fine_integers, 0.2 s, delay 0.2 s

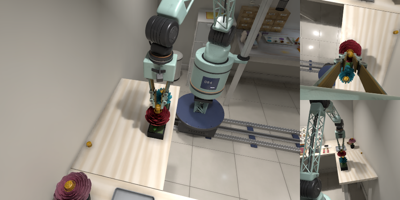R 716 -303 208, 0 -1 -100, 1 -100 1, 24. Base. Camera 1278 -208 788, -69 -17 -70, -23 97 0
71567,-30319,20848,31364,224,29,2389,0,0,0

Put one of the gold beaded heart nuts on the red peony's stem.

71557,-30288,20222,31359,224,32,1813,-1,-4,0
